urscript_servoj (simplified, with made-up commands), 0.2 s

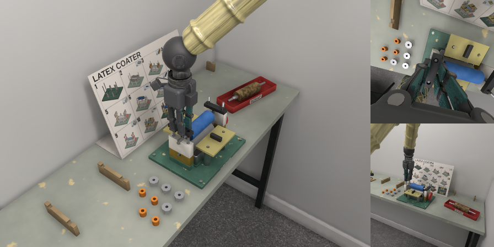R joints 146 22 11 106 -35 -47 38, 721 -291 175, 0 0 -100, -27 -96 0, 19. Torso joints 605. Base. Camera 432 397 792, 29 -72 -63, -93 -37 0
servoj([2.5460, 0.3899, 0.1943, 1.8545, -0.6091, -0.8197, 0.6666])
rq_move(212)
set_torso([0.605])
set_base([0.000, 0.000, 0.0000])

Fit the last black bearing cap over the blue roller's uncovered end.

servoj([2.5130, 0.3815, 0.1836, 1.8613, -0.6172, -0.7742, 0.6717])
rq_move(255)
set_base([0.000, 0.000, 0.0005])
